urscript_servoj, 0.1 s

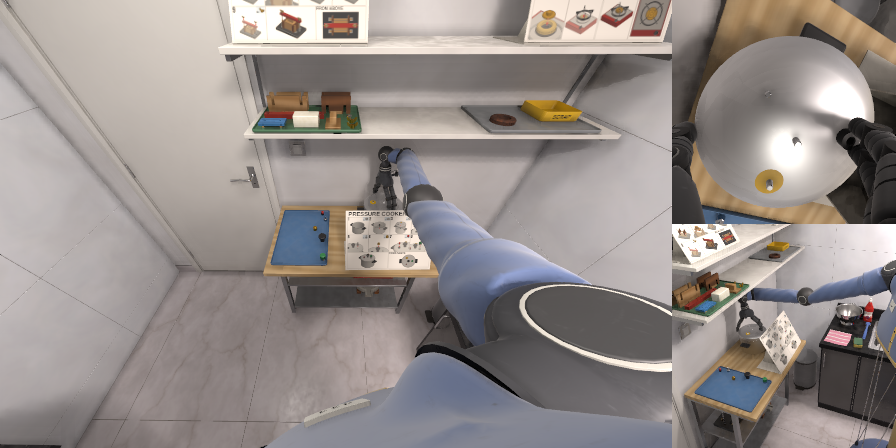R joints 58 30 15 24 -68 -94 -139, 900 -710 172, -14 -2 -99, -99 10 13, 152, tips 0 -104 170, 15 82 179, -15 86 178. Torso joints 933. Base. Head -26 44. Camera 134 -46 952, 64 -31 -70, -44 -90 0
servoj([1.0114, 0.5159, 0.2698, 0.4152, -1.1836, -1.6464, -2.4305])
rq_move(0)
set_thumb([0.000, -0.104, 0.170])
set_index([0.015, 0.082, 0.179])
set_middle([-0.015, 0.086, 0.178])
set_torso([0.933])
set_base([0.000, 0.000, 0.0000])
set_head([-0.4524, 0.7692])

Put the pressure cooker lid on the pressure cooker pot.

servoj([1.0131, 0.5178, 0.2599, 0.4047, -1.1668, -1.6379, -2.4449])
rq_move(3)
set_thumb([0.000, -0.083, 0.179])
set_index([0.015, 0.069, 0.181])
set_middle([-0.015, 0.066, 0.183])
set_base([0.000, 0.000, -0.0003])
set_head([-0.4505, 0.7687])
